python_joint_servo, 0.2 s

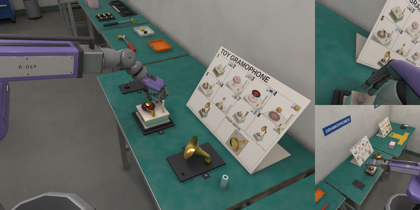R joints -7 75 51 -27 -45 47, 670 33 79, 2 1 -100, 90 -43 1, 30, tips 15 25 121, 24 71 123, 6 70 122, -8 31 75, -18 31 67. Torso joints 712. Base. Camera 334 -717 692, 33 71 -62, 91 -42 -1
arm.servo_j([-0.126, 1.317, 0.051, -0.463, -0.793, 0.820])
arm.gripper.move(0.030)
arm.move_thumb(0.015, 0.025, 0.121)
arm.move_index(0.024, 0.071, 0.123)
arm.move_middle(0.006, 0.070, 0.122)
arm.move_ring(-0.008, 0.031, 0.075)
arm.move_little(-0.018, 0.031, 0.067)
torso.move(0.712)
base.move(0.000, 0.000, 0.000)

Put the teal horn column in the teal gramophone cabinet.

arm.servo_j([-0.113, 1.371, 0.038, -0.454, -0.809, 0.775])
arm.gripper.move(0.036)
arm.move_thumb(0.015, 0.022, 0.122)
arm.move_index(0.024, 0.074, 0.123)
arm.move_middle(0.006, 0.073, 0.123)
arm.move_ring(-0.009, 0.032, 0.077)
arm.move_little(-0.017, 0.031, 0.069)
